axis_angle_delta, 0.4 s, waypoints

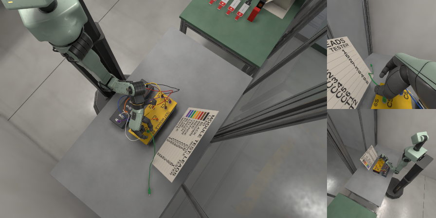R 522 103 191, 57 21 -79, 46 -88 10, 16, tips 20 31 149, 21 80 150, 8 53 90, -13 48 80. Base. Camera 659 122 1289, -19 11 -98, 46 89 0

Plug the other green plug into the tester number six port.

position: 1.1 -0.1 0.9; rotation: -0.69 -0.17 0.70 3.0; thumb: 0.0 0.0 0.0; index: 0.0 0.0 0.0; middle: 0.0 0.0 0.0; ring: 0.0 0.0 0.0
base: 0.0 0.0 0.0
